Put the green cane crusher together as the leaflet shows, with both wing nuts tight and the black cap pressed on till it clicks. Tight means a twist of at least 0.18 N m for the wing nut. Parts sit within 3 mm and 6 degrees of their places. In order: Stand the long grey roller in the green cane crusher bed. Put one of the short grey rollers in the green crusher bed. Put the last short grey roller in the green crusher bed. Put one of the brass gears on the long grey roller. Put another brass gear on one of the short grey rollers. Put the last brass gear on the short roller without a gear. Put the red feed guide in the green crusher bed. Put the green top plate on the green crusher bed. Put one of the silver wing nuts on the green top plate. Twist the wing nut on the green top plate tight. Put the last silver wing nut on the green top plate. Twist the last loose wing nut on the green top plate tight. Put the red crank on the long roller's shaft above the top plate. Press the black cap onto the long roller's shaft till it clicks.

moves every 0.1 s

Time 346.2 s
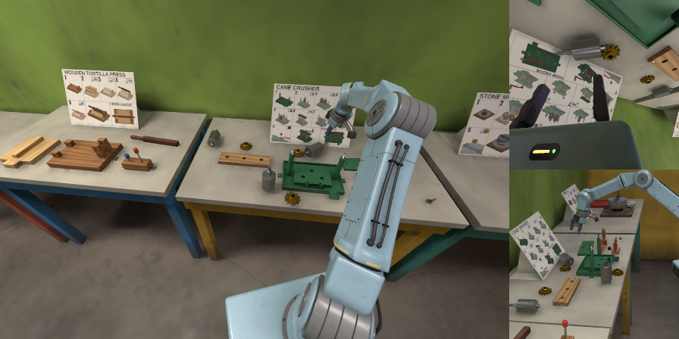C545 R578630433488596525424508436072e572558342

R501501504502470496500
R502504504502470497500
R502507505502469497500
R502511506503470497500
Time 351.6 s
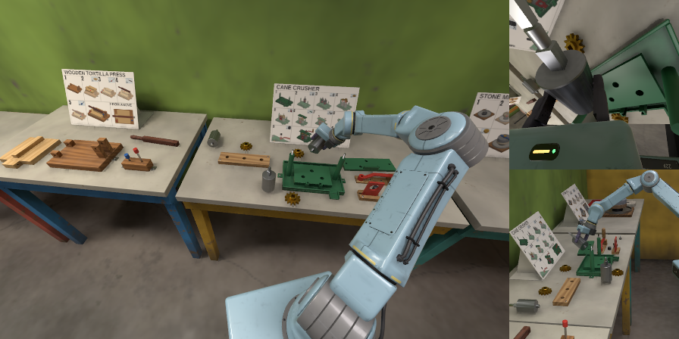C545 R575644426479586546575544451055e594565332

R496494486522489494500
R496496488522488494500
R498496490522488494500
R497496491522489492500
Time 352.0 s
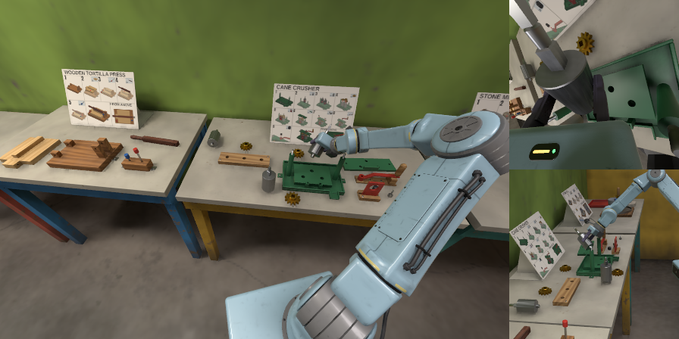C545 R573643421478570568586547480055e598559322

R497497492522491490500
R496497494521492489500
R498496495521492488500e485493507
R499495494521492488500e494500506
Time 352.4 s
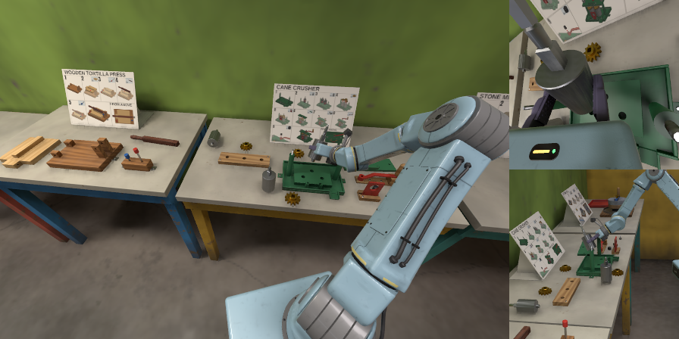C545 R572642418479549585595532505055e589553324

R499496494521493488500e494503509
R497500496521493488500e493508515
R497504498521493488500e494515520
R498508500518493490500e497519522
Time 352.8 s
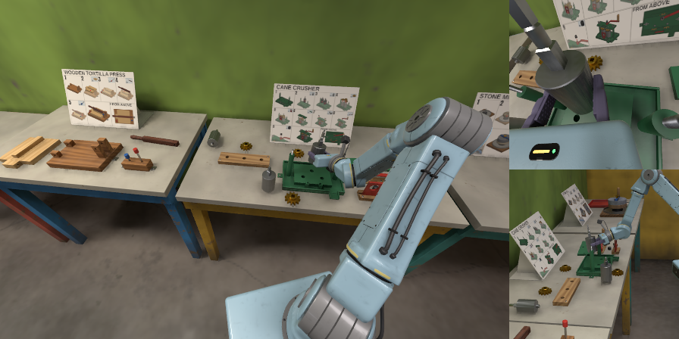C545 R571643416476526594597510522055e587556330

R498511500514495492500e499521521
R498513500510497495500e498519518
R498514501505498498500e495516516
R498510501e495510511
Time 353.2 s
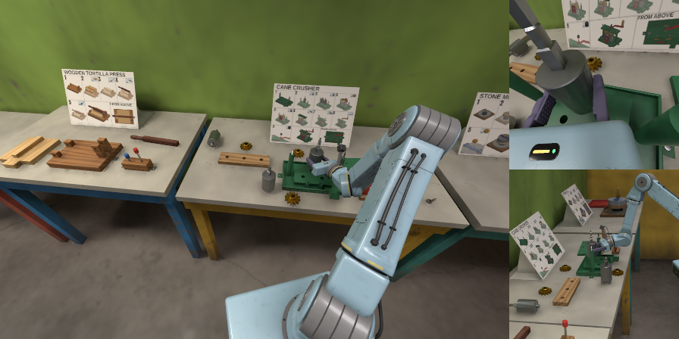C545 R570649417473516595596500527055e586564338

Re498504505
hold
hold
R500499500
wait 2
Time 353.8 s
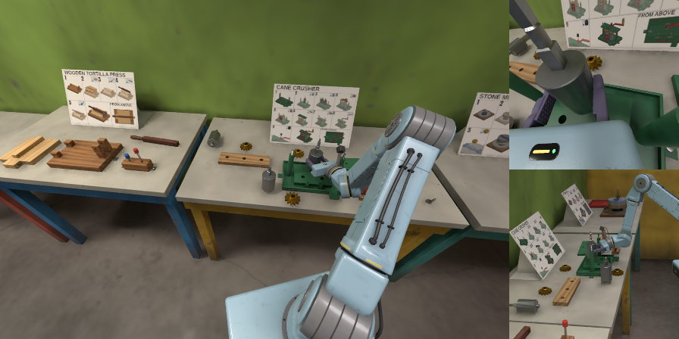C545 R570650417473517595596500527055e585565340

R500499499501500501500
R501501499501501501500
R502503498e498503503
R501504498500502501500
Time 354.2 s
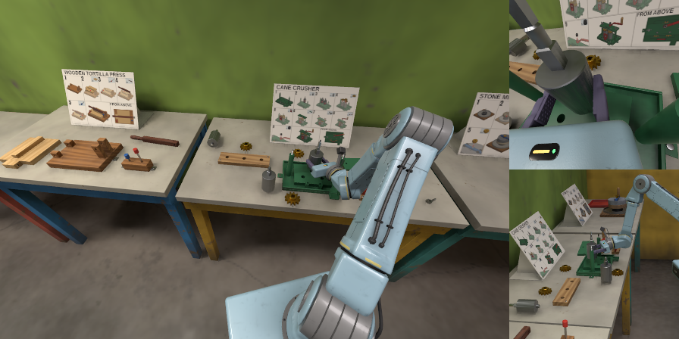C545 R571651416474516595597500526055e585566340

R501504498
R501505499e497504505
R500505499e495504506
R499505500
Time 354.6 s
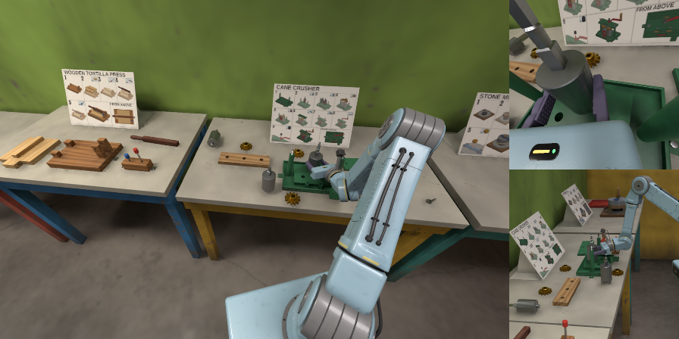C545 R571654416475516596597500525055e583567342

R501505499500501500500
R501504499
R500504500e497504504
R500504500e494504506
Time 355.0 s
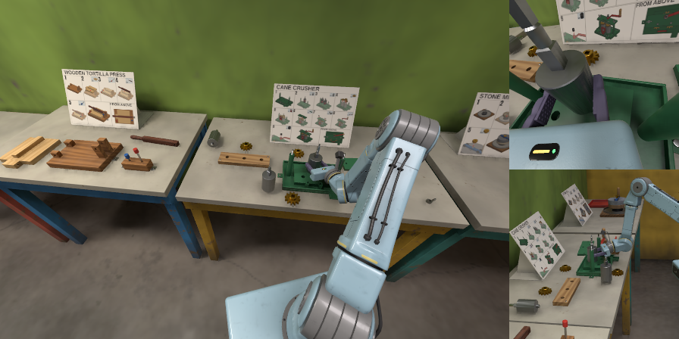C545 R571656416476516596597500524055e583569344

R500505500e496504505
R501504499e497504504
R501502499
hold
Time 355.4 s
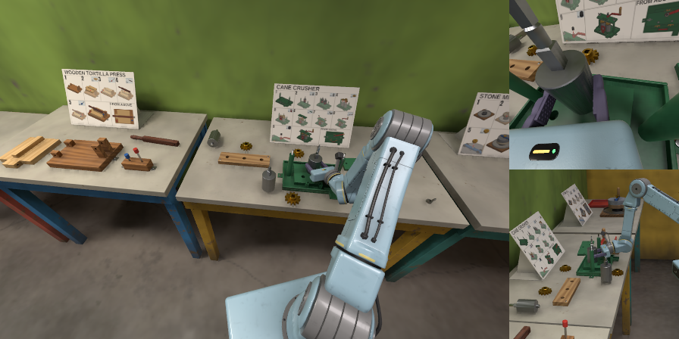C545 R571657416476516596597500524055e581570346

hold
R500499500
hold
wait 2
R500500500500500500514
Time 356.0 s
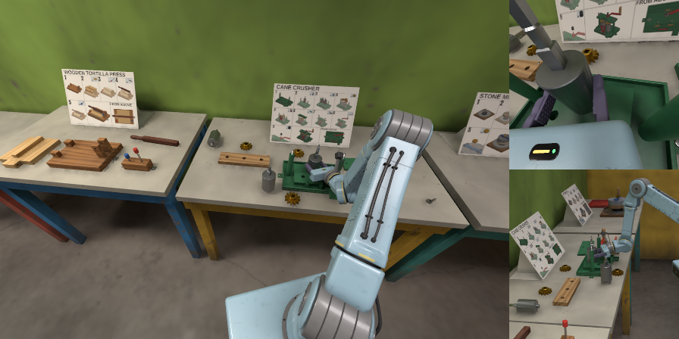C545 R571657416476516596597500524055e581570346

R500500500500500500511
hold
hold
hold
hold
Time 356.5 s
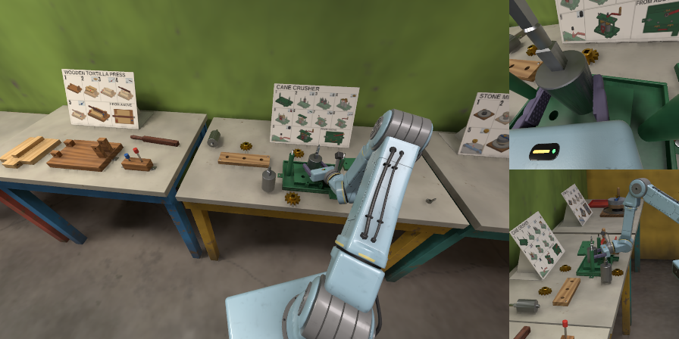C545 R571657416476516596597500524066e581570346

R504496495
R507489489
R506478482499500500500
R501468478498501500505
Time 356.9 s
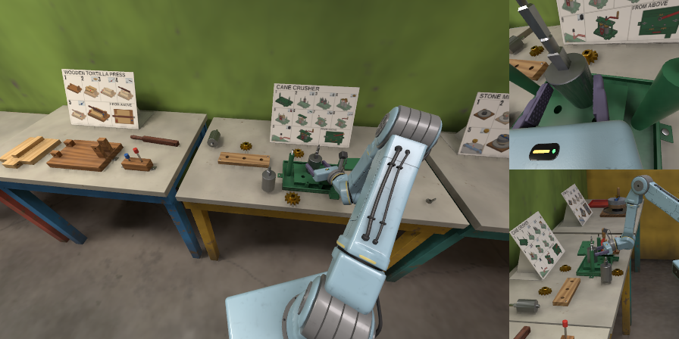C545 R573652412476517596597500524066e581564342

R491462480494502500500
R482460486490503500500
R474459489488504500500
R471462489487505500500
